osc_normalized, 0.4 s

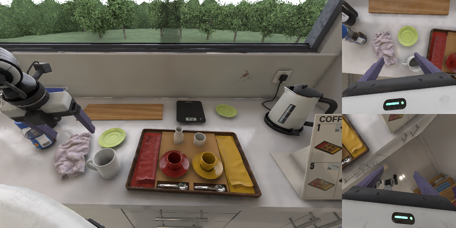R 325 -302 149, 14 -5 -99, -31 -95 0, 110. L 286 476 196, 23 18 -96, 61 -79 0, 110. Base. Head 26 39. Camera 147 37 529, 70 34 -63, 44 -90 0

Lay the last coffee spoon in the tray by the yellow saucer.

done
